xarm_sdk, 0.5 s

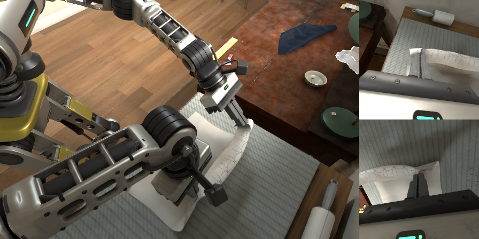R 452 -389 139, 21 -7 -97, -67 -73 -10, 2. L 612 -209 117, 56 -50 -67, -68 -73 -2, 2. Camera 396 -551 611, 9 59 -80, 99 -11 2
right.set_servo_cartesian([452.2, -389.4, 139.0, -174.3, -11.6, -43.7])
right.set_gripper_position(13)
left.set_servo_cartesian([612.5, -209.5, 116.7, -178.1, -48.1, -44.3])
left.set_gripper_position(13)

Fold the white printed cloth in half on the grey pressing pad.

right.set_servo_cartesian([425.3, -372.6, 75.6, -176.1, -7.8, -42.6])
right.set_gripper_position(0)
left.set_servo_cartesian([585.3, -192.9, 67.6, -179.2, -34.9, -43.0])
left.set_gripper_position(0)
